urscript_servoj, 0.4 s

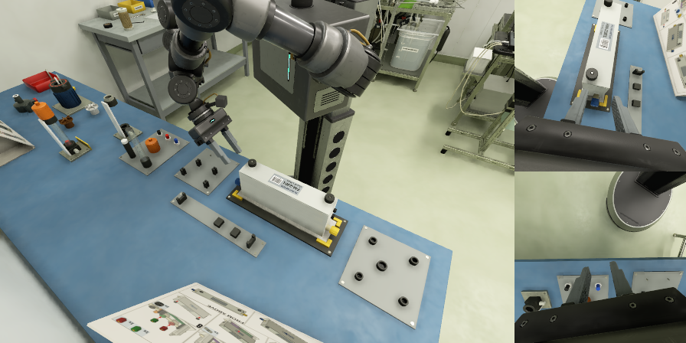R joints 116 27 -107 135 -70 13 155, 390 -180 132, 0 0 -100, -65 76 0, 34. L joints 125 -6 -132 112 -73 45 -59, 387 187 150, -30 57 -76, 88 47 0, 41. Torso joints 706. Base. Camera 540 680 623, -29 -62 -73, -89 46 -4
servoj([2.0237, 0.4755, -1.8759, 2.3478, -1.2261, 0.2258, 2.7133]) # right
rq_move(176) # right
servoj([2.1737, -0.1055, -2.3005, 1.9464, -1.2684, 0.7916, -1.0255]) # left
rq_move(159) # left
set_torso([0.706])
set_base([0.000, 0.000, 0.0000])

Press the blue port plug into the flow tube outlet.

servoj([2.0236, 0.4765, -1.8764, 2.3481, -1.2263, 0.2249, 2.7125]) # right
servoj([2.2827, 0.0474, -2.1737, 2.0029, -1.1984, 0.7424, -0.9722]) # left
rq_move(138) # left
set_base([0.000, 0.000, -0.0003])
